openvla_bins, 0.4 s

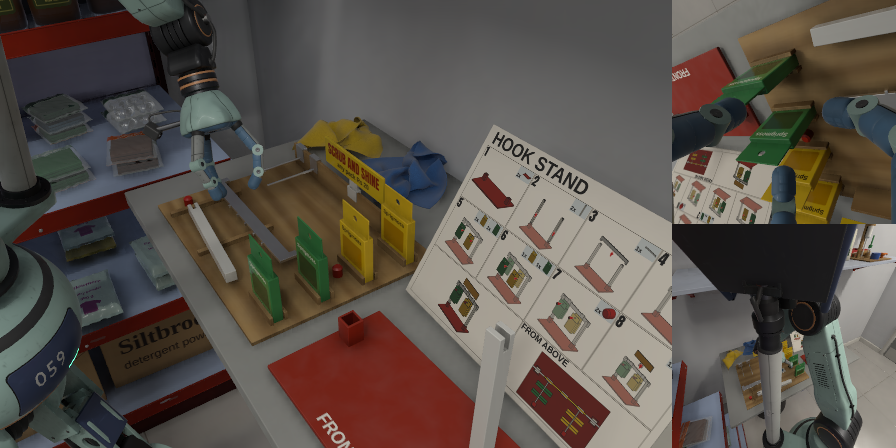R -168 -59 951, 27 95 14, 41 -24 88, 56, tips 0 -36 147, 31 18 147, -31 18 147. Base. Camera 672, -4 -82 -58

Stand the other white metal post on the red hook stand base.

104 127 165 160 174 149 101 128 128 128 128 128 128 128 128 128 128 128 128
